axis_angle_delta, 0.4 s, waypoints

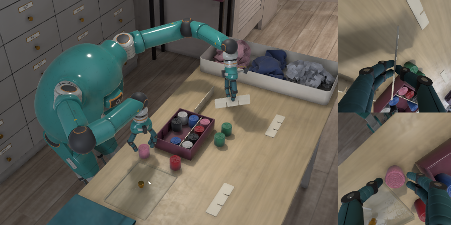R 379 -166 56, 1 1 -100, 64 77 2, 51, tips 0 -34 146, 12 34 147, -12 33 147. L 639 230 112, 21 -28 -94, 56 -75 35, 0, tips 0 8 145, 12 -7 147, -12 -7 146. Base. Camera 1045 -1312 1262, -34 71 -62, 91 41 -2

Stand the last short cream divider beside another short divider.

right position: 1.7 4.7 4.6; rotation: 0.02 -0.03 -1.00 22.8; gripper: 5.6; thumb: 0.0 -0.3 0.0; index: 0.0 0.3 0.0; middle: 0.0 0.3 0.0
left position: 11.3 1.4 -1.4; rotation: -0.24 -0.39 0.89 41.9; thumb: 0.0 -1.2 -0.5; index: 0.0 0.9 -0.3; middle: 0.0 0.9 -0.4
base: 0.0 0.0 0.0
